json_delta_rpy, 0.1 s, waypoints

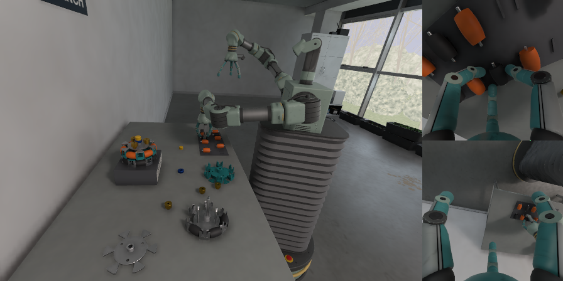R 450 -372 365, 0 0 -100, 0 100 0, 142, tips 0 -82 147, 71 41 147, -71 41 147. L 530 -17 26, 0 0 -100, -32 95 0, 40, tips 0 34 147, 20 -12 146, -22 -13 146. Base. Camera 286 1110 513, 16 -90 -41, -98 -20 7

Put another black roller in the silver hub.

{"right": {"position": {"x": 0.2, "y": 0.1, "z": 0.0}, "rotation": {"roll": 0.2, "pitch": 0.2, "yaw": 0.0}}, "left": {"position": {"x": -0.5, "y": 0.0, "z": -0.4}, "grip": 0.22, "thumb": {"thumb_x": 0.0, "thumb_y": 0.7, "thumb_z": -0.1}, "index": {"index_x": -6.2, "index_y": 3.7, "index_z": 0.0}, "middle": {"middle_x": 5.9, "middle_y": 3.7, "middle_z": 0.0}}, "base": {"forward": -0.1, "left": 0.2, "turn_left": 0.0}}
